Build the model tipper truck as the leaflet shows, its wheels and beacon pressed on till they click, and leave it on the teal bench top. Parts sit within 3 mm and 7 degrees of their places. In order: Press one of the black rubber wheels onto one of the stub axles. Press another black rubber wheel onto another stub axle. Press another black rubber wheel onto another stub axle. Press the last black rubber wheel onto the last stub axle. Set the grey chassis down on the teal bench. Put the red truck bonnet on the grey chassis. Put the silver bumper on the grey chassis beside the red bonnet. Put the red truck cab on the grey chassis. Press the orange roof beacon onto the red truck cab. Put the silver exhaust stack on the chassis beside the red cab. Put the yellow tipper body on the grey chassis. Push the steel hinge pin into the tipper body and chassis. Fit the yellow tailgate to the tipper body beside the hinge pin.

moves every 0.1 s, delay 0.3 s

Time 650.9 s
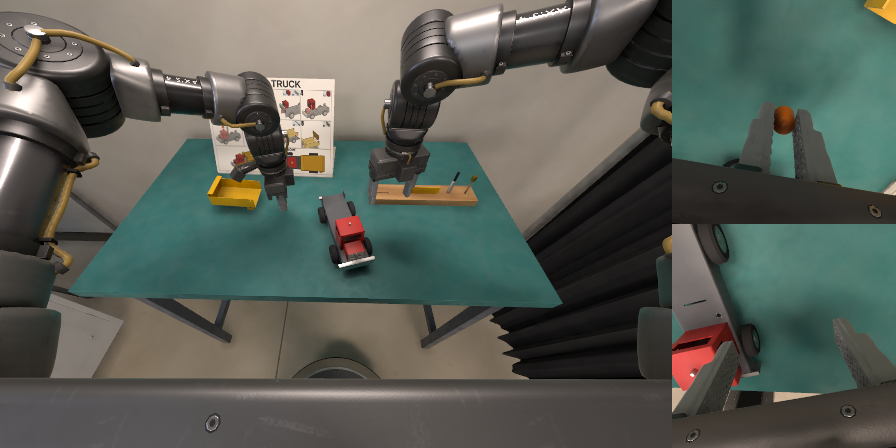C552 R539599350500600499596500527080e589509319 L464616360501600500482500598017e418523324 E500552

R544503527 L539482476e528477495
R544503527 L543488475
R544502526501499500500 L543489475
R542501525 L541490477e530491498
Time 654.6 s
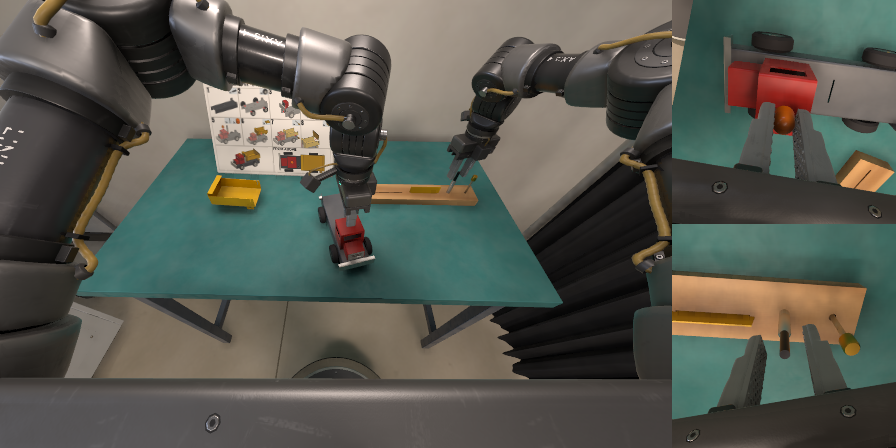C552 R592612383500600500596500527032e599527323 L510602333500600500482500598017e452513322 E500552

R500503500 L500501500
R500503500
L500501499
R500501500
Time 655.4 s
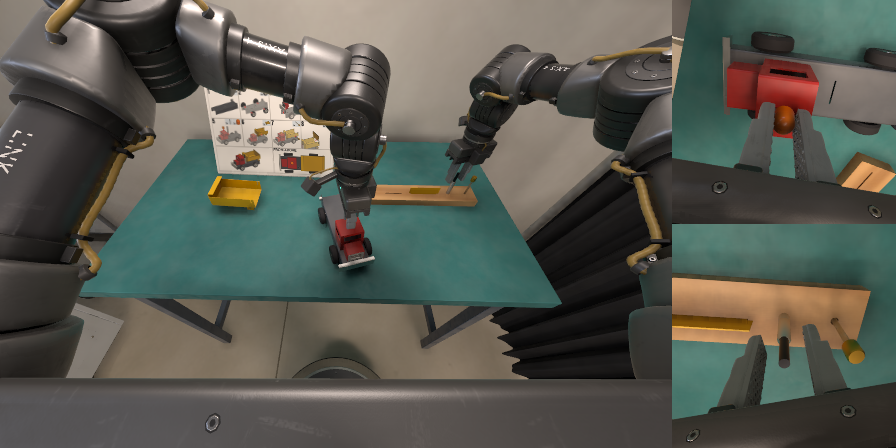C552 R592615383500600500596500527032e600530323 L510604332500600500482500598017e452514322 E500552

hold
hold
L500500501
R499500500
L500501500499500500500
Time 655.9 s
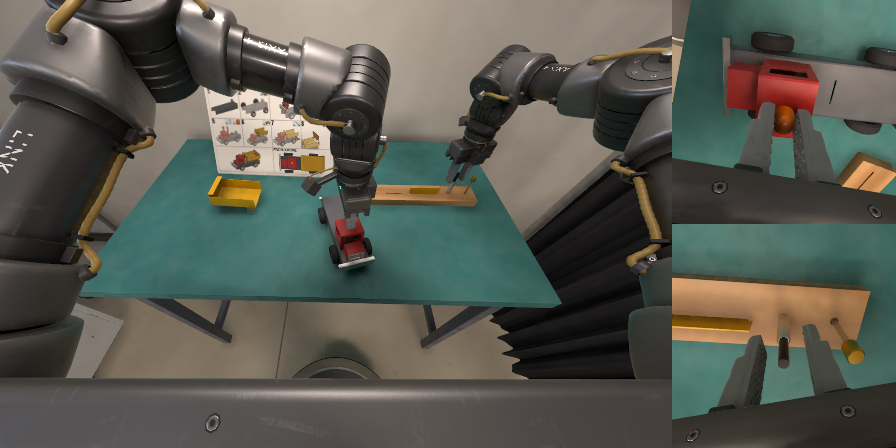C552 R592615383500600500596500527018e600530323 L510604332500600500483500599017e453514322 E500552

hold
L500501500
L500501500
hold
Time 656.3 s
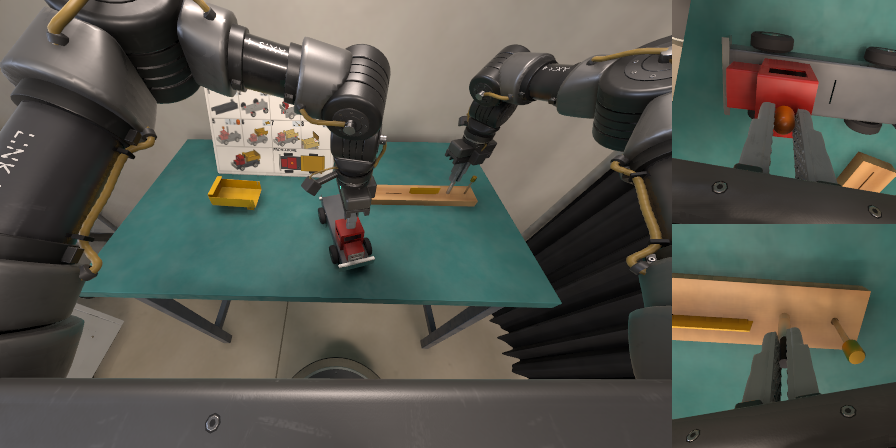C552 R592615383500600500596500527007e600530323 L510604333500600499483501599017e453515322 E500552

L499501500
L500501500
L500501500
hold
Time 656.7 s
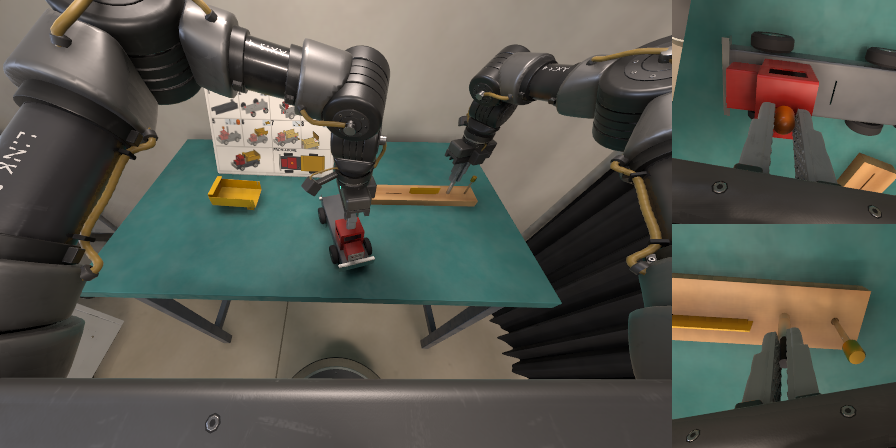C552 R592615383500600500596500527007e600530323 L510605333500600499483501599017e453515322 E500552

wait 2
L499501500
hold
L500502499
L500502499
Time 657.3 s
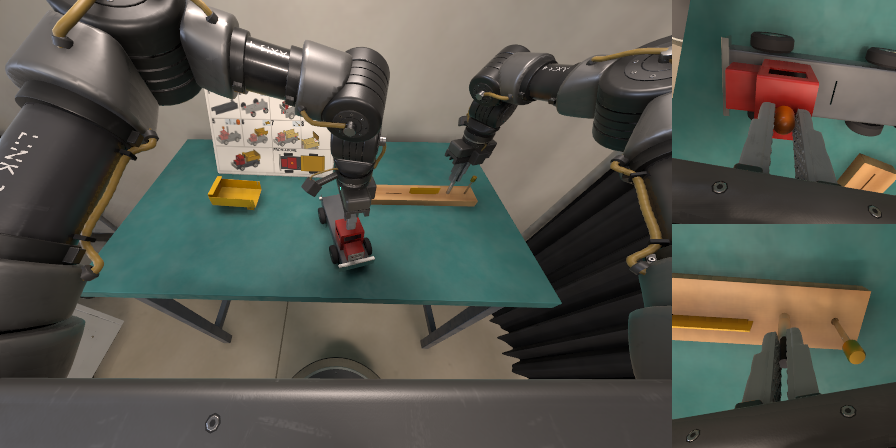C552 R592615383500600500596500527007e600530323 L510605333500600499483501599017e453515322 E500552

L500502500
L500502500
L500502500
hold
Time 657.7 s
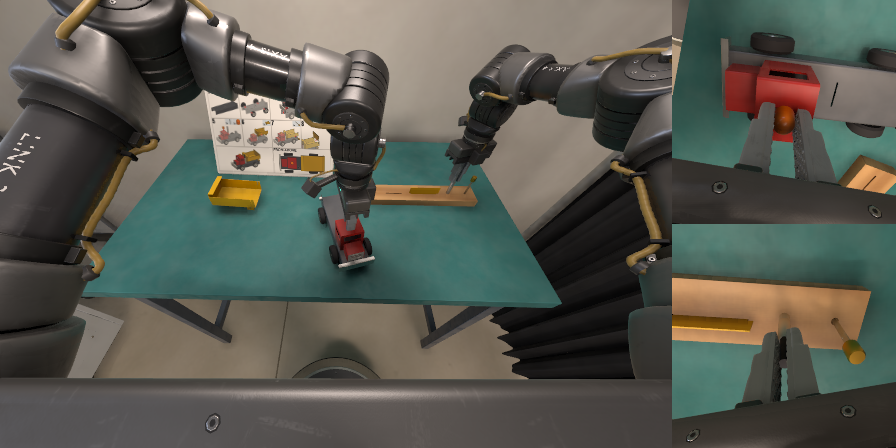C552 R592615383500600500596500527007e600530323 L510606333500600499483501599017e453516323 E500552

L500502500
L500503500
L500504500
hold
L500505500
hold
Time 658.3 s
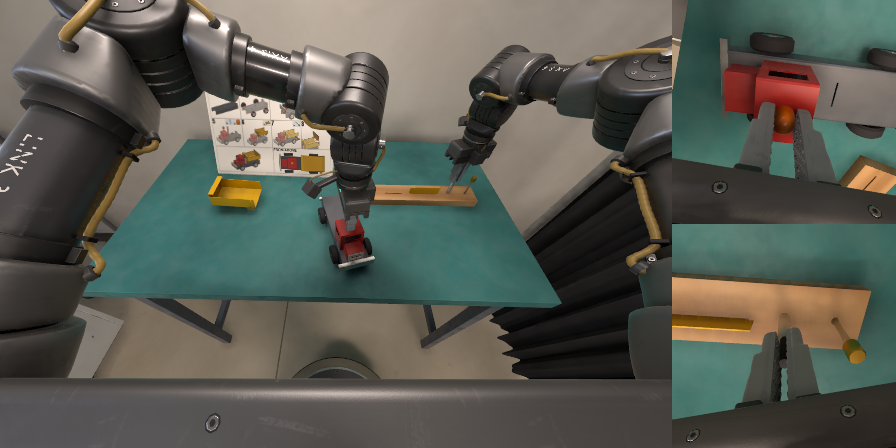C552 R592615383500600500596500527007e600530324 L510606333500600499483501599017e453516323 E500552

hold
L500506500
L500507501
hold
L500508500
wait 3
L500505500
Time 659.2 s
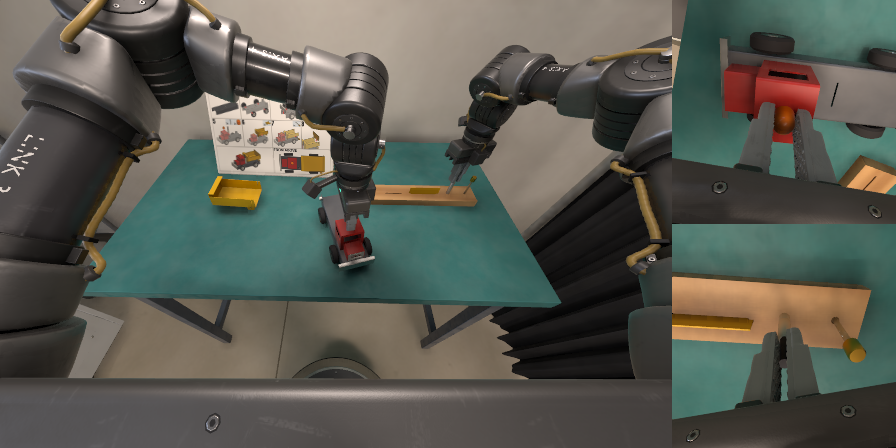C552 R592615383500600500596500527007e600530324 L510607333500600500483500599017e453517323 E500552

L500503500
L500502500
L500500500
L500499500e500496497
L500498500
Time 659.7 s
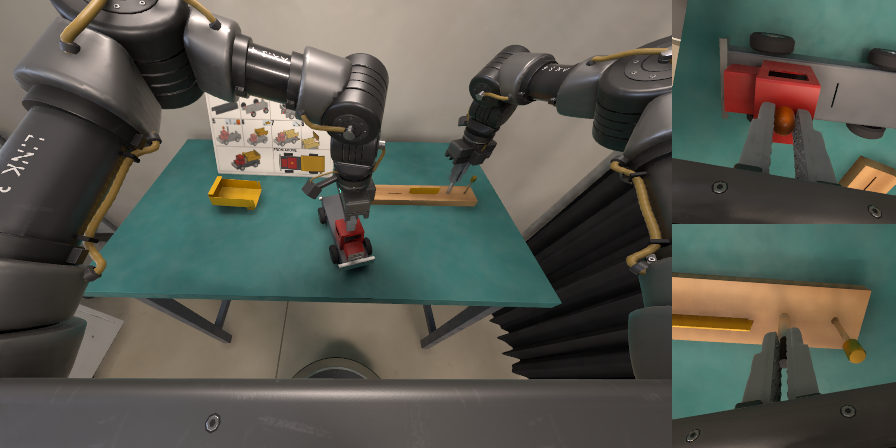C552 R592615383500600500596500527007e600530323 L510607333500600499483501599017e453516323 E500552

L500497500
hold
L499498500
hold
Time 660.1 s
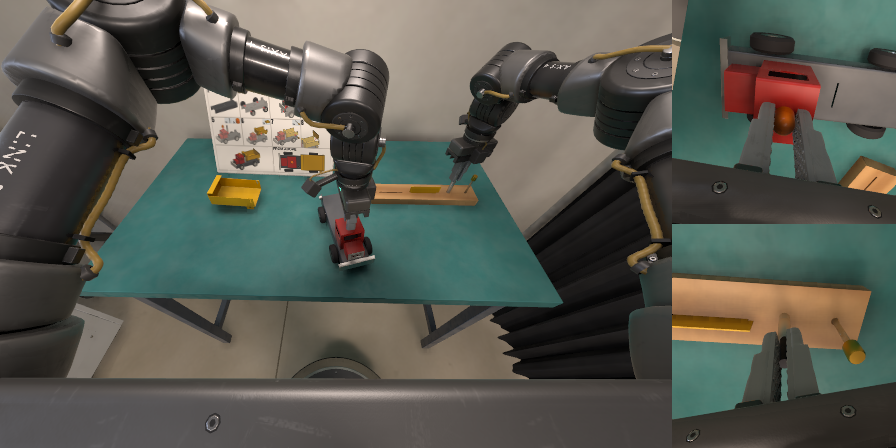C552 R592614383500600500596500527007e600530323 L510605333500600499483501599017e453514322 E500552

L500499500
L500499500
hold
hold
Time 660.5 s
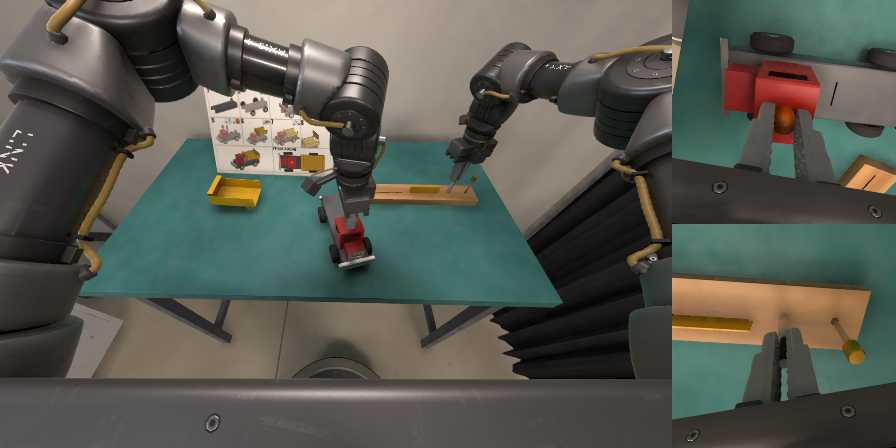C552 R592614383500600500596500527007e600530323 L510605333500600499483501599017e453514322 E500552

hold
L500501500
hold
L500502500
hold
L500502500
hold
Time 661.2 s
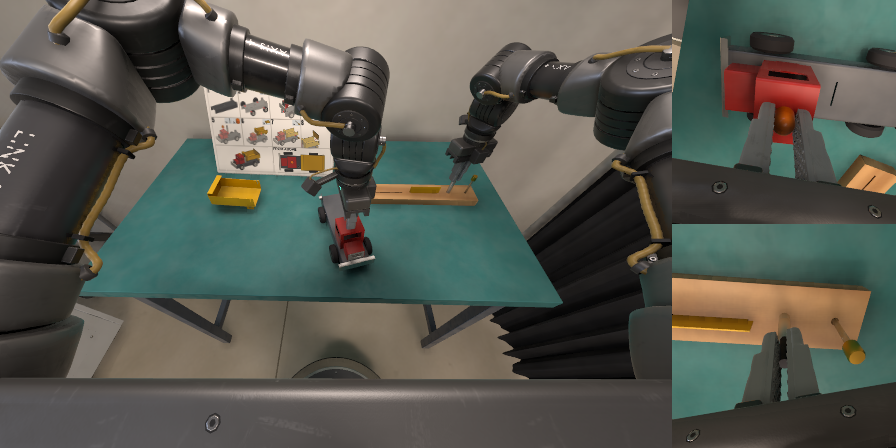C552 R592614383500600500596500527007e600530323 L510605333500600499483501599017e453514322 E500552

hold
L499501499
hold
hold
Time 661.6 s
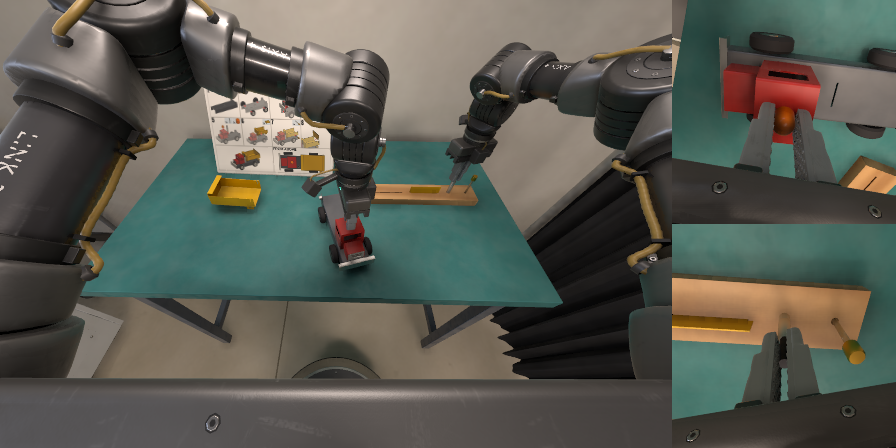C552 R592614383500600500596500527007e600530323 L510606333500600499483501599017e453515322 E500552

L500500500
hold
hold
L500500500500500500528
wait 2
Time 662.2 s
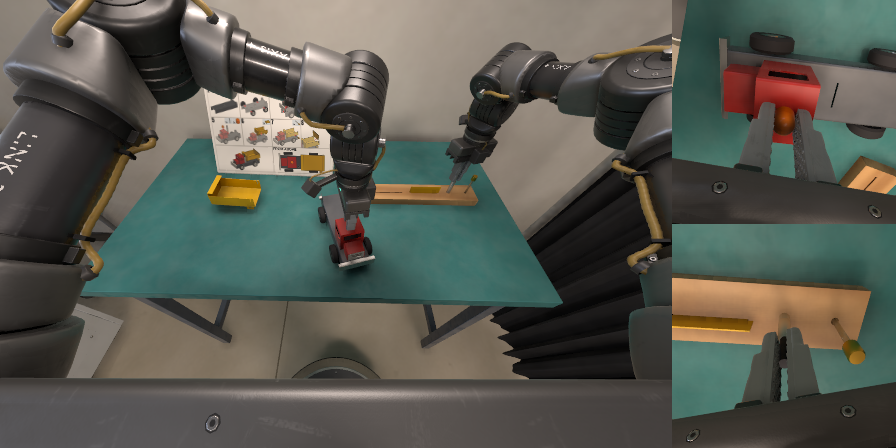C552 R592614383500600500596500527007e600530323 L510606333500600499483501599017e453515322 E500552

hold
hold
hold
hold
hold
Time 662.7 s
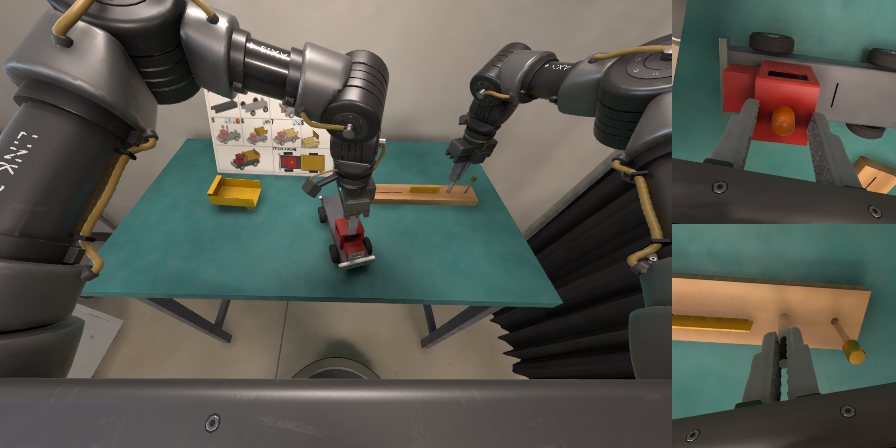C552 R592614383500600500596500527007e600530323 L510606333500600499483501599045e453515322 E500552

R500498500 L500493500500504500540
R500496500 L499487500500509500540
R500494500 L498480501500514500540
R500493500 L496479501500518500540
R500493500 L490482505500520500540
R500493499 L484489509500521501527
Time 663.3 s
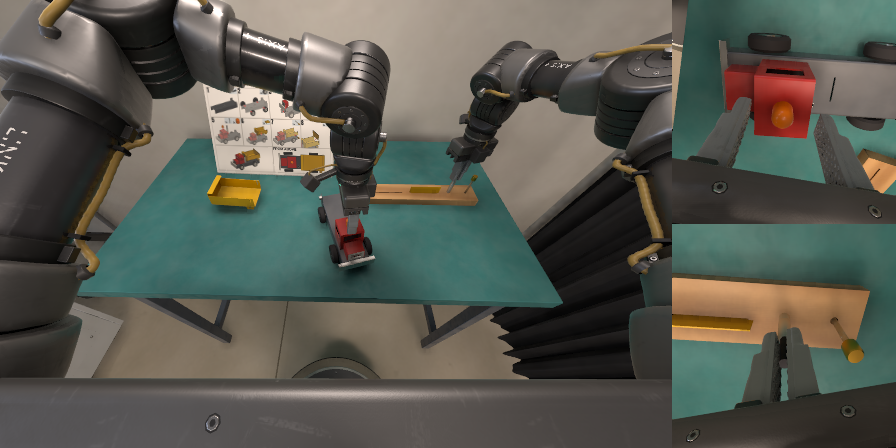C552 R592613383500600500596500527007e599529323 L510602333500600499494501600069e452512321 E500552

R500493499 L479496513500521501500
R499491500 L479500513500521500500
R500490500 L479502512500521500500
R499488500 L478503512500521500500e487494499
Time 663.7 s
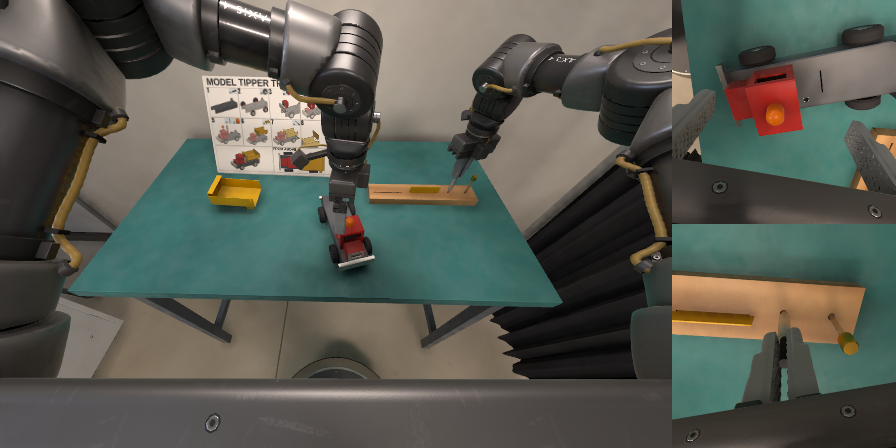C552 R592611383500600500596500527007e600527323 L504596336499600499522501597110e448507319 E500552

R500487500 L477503512500521501500
R500486500 L478503512500521501500
R500485499 L478503512500520500500
R499482499 L478503512499521500500
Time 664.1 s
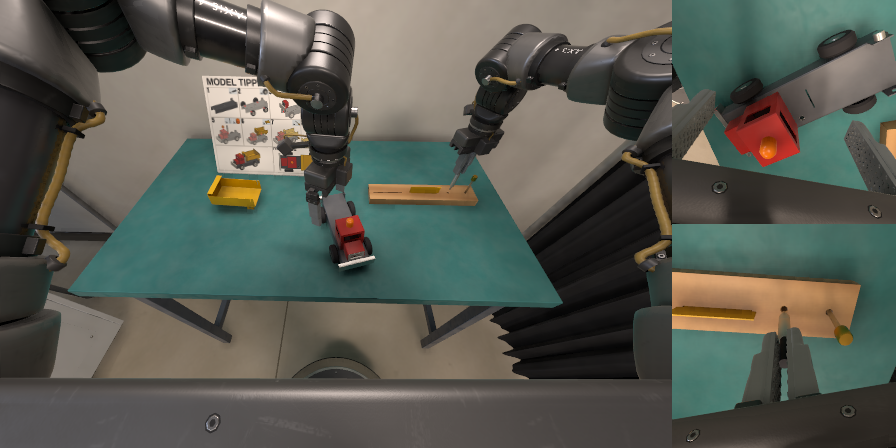C552 R592606383500600500596500527007e599525322 L496598341499600499549501587110e443505319 E500552

R494481498 L478503511499521500500
R489482495 L478502511500521501500
R482487491 L478502512500520501500
R476493488 L479502513500520500500
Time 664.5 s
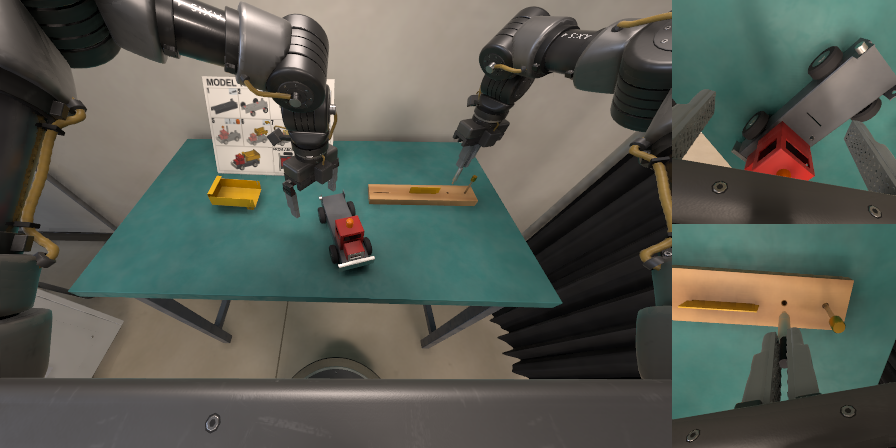C553 R592600383500600500596500527007e598521321 L487599345498600499572502569110e437505319 E500552

R470498486 L479503513500521500500
R466499486e500490496 L479502514500521500500
R463500484e495488496 L478501513499521501500
R461500483 L478501512499520501500e489503500
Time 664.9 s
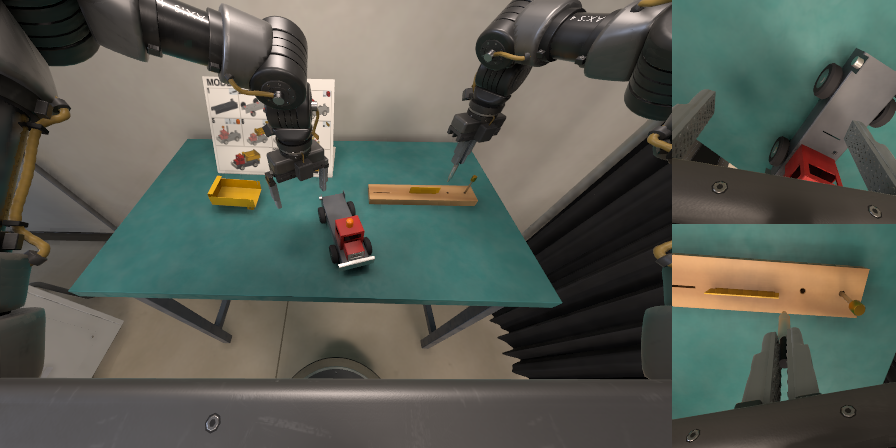C552 R583596379501600500596499527007e598518320 L478600350497600499589503546110e432504318 E500552

R461500483 L478503512500521500500
R462500484 L478503513500521500500e486507503
R462501484 L477504513499521501500
R461500483e486493501 L477503513499521501500e487510503
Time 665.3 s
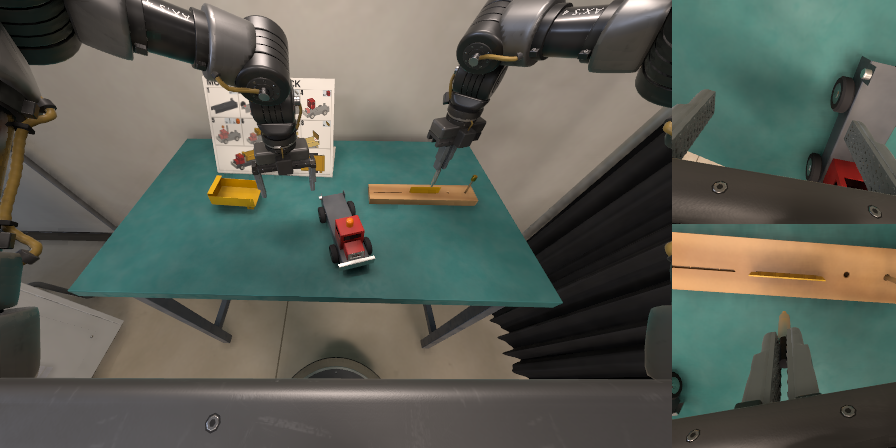C552 R568596372501600500596499527007e596514319 L470601356497600499598503518110e428505318 E500552

R461499482e483489500 L478502512500521500500e485510503
R462498482 L478501511500521500500e484511503
R461499482 L478502511499520501500e488509503
R461500483 L479502513499521501500
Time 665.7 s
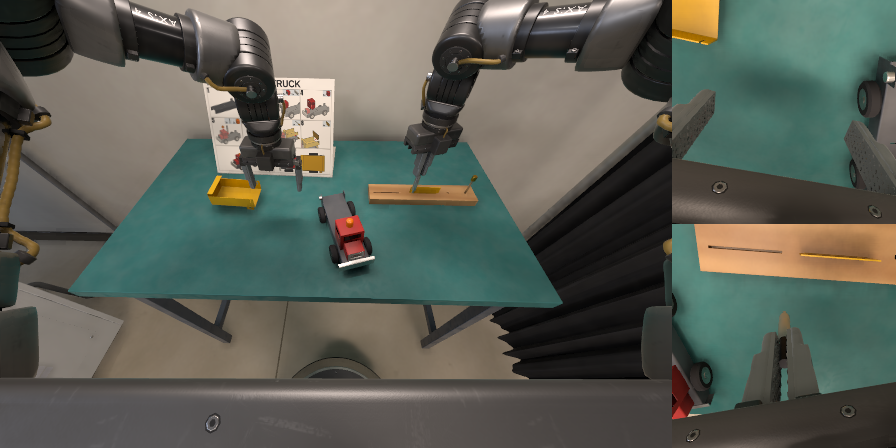C553 R552596366501600500596499527007e590511319 L461602360496600499599504489110e423508319 E500552

R463500484 L479503513499521501500e491508502
R464499484 L478503513499521500500
R466499484 L478504512499521500500
R469500485 L478503512499521500500e494506501
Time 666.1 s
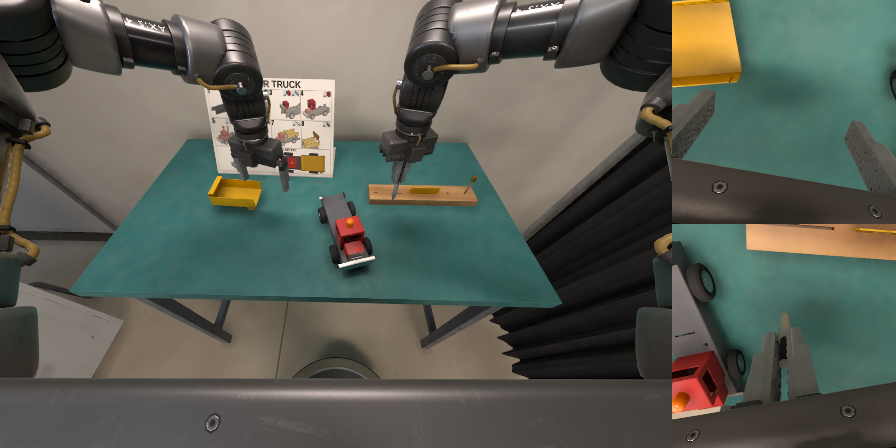C552 R537597359501600500596499527007e583510321 L452603365495600499592504461110e419511320 E500552

R474501486 L479502512499520501500
R478502487 L480503512499520501500e494508502
R482503488 L480503513500521501500e494509502
R484504489 L480503512499521500500
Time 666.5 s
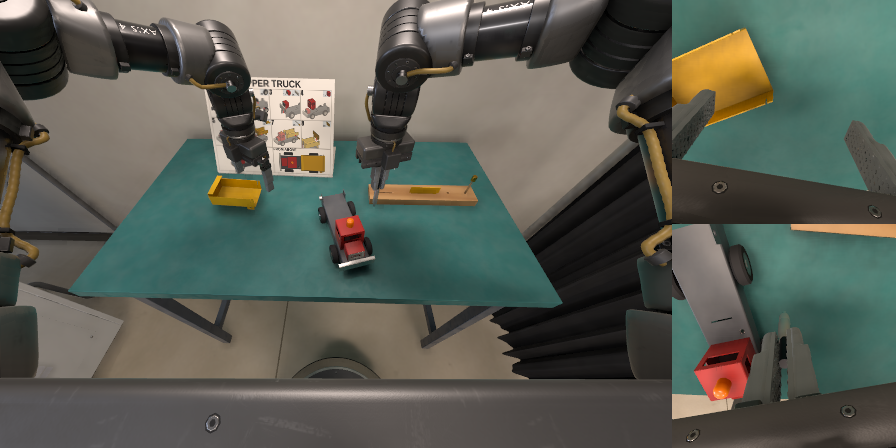C552 R525596353501600500596499527007e576510322 L443604370495600499577503437110e416514320 E500552

R487504489 L480503511499521500500
R489503491 L484503510499521501500e498506502
R491503492 L488505508499521501500
R492503493 L490507506499520501500
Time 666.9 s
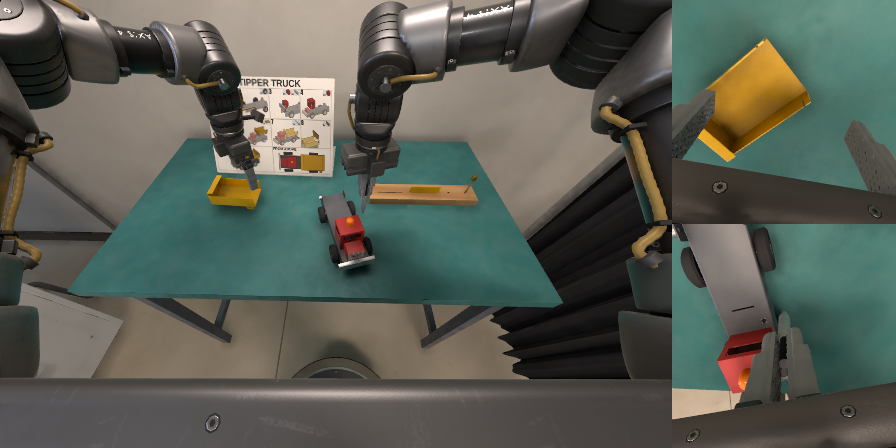C553 R518597348501600500596499527007e572511322 L435605375494600499556503417110e415516321 E500552

R493503494 L493508504499520500500e498507502
R494502495 L496508501499521500500e496510503
R495501495 L499508500499521500500
R495501496 L500507499499520501500
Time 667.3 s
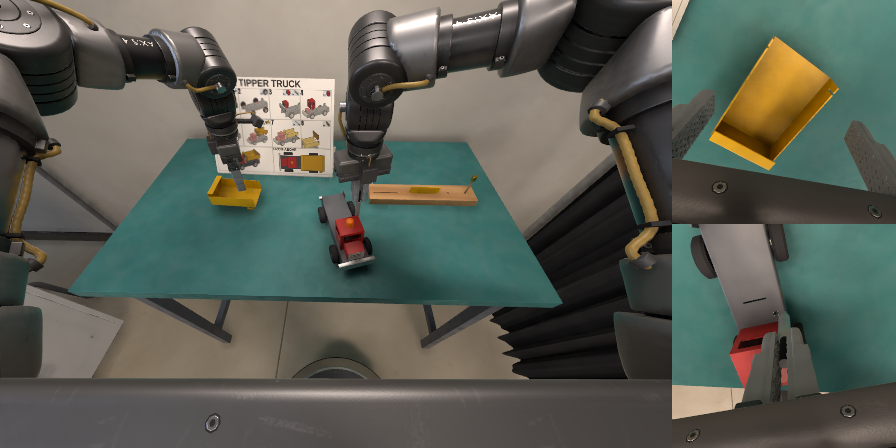C553 R515599345500600500596500527007e569512323 L431608378493600500530502405110e414519322 E500552

R496502496 L501506500499517501500e501505502
R497501497 L501505500499512500500
R498501498 L500503500499506500500
hold
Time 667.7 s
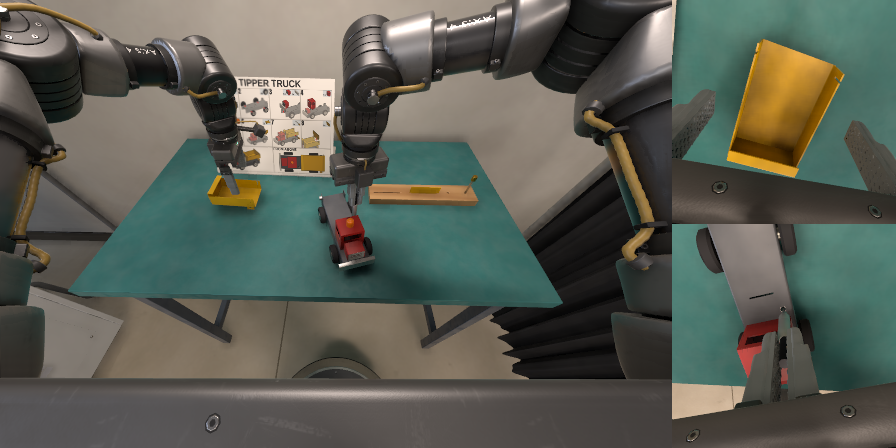C552 R513600344500600500596500527007e568512323 L431611378492600500503500400110e414521323 E500552

L500500499
L500500499500500500500
hold
hold
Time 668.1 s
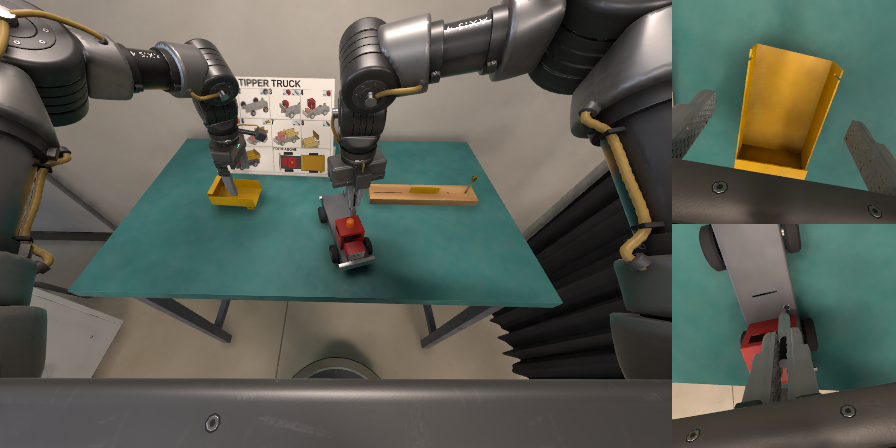C552 R512600343500600500596500527007e568512323 L431612378492600500498499400110e414522323 E500552

R500501500500501500500 L500503499
R501502500 L499507498
R501503500 L499510498
R501504499 L499511499
R501504499 L499511499
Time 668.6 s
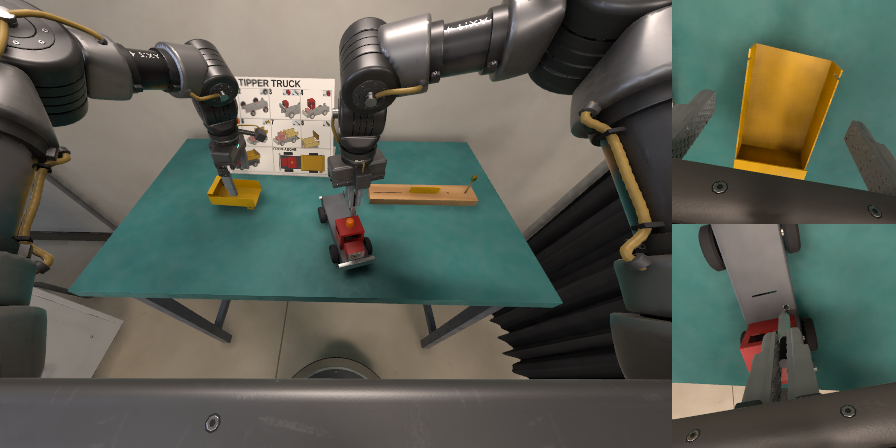C552 R512600343500600500596500527007e568513323 L431613377492600500497499400110e413523323 E500552

R502504499 L499511499
R501503499 L499510499
R500504499 L499510500501499500500
R500503500 L499510500
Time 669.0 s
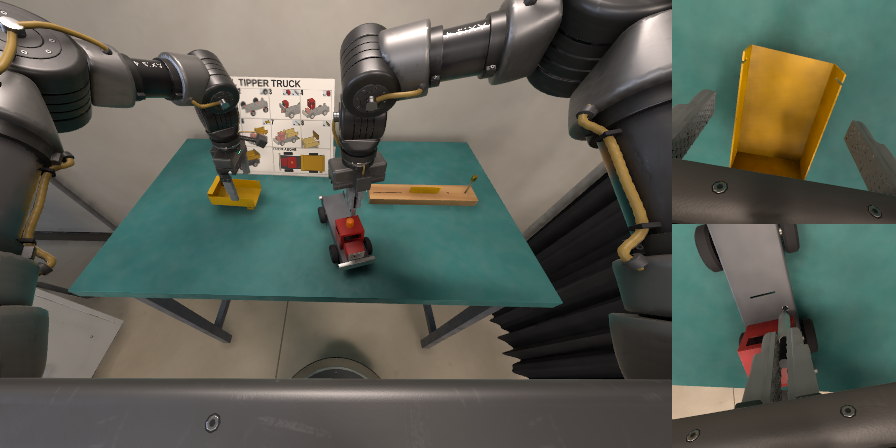C552 R513602343500600500596500526007e568514323 L430617377492600499497499400110e413525324 E500552

R500503500 L499511500
R500502500 L499511500e496512502
R501502500 L499510500
R500502500 L499508500
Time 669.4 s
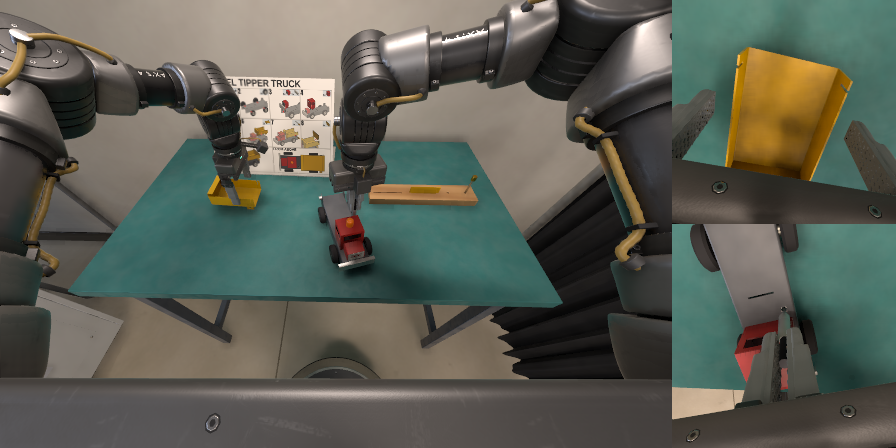C552 R513603343500600500596500527007e568514324 L430621377492600500498500400110e412528324 E500552

L499508500e498510501
R500501499 L499506500
R501501499e498498499 L499506500
R500501500 L500504500
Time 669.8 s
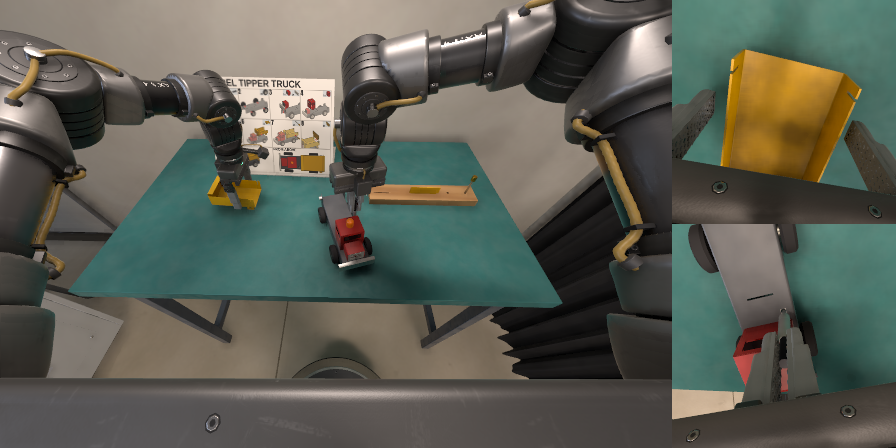C552 R513604343500600500596500527007e568515324 L429625377492600500498500400110e411532325 E500552

L500504500
R500501500
L500501500
hold
